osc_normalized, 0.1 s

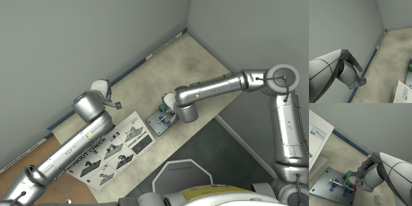R 520 106 213, 1 -4 -100, 90 44 -1, 11, tips 16 35 134, 25 62 136, 7 62 135, -11 46 60. L 541 370 389, 0 0 -100, -100 0 0, 11, tips 15 -31 134, 17 -70 136, 7 -47 80, -11 -43 71. Base. Camera 237 192 1118, 33 -2 -94, -11 -99 -2

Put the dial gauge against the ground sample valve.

[0.000, 0.003, -0.007, 0.012, -0.002, 0.037, 0.99, 0.000, 0.000, 0.000, 0.000, 0.000, 0.000, 0.000, 0.000, 0.000, 0.000, 0.000, 0.000, 0.000, 0.000, 0.000, 0.000, 0.000, 0.000, 0.79, 0.000, 0.000, 0.000, 0.000, 0.000, 0.000, 0.000, 0.000, 0.000, 0.000, 0.000, 0.000, 0.000, 0.000, 0.000]
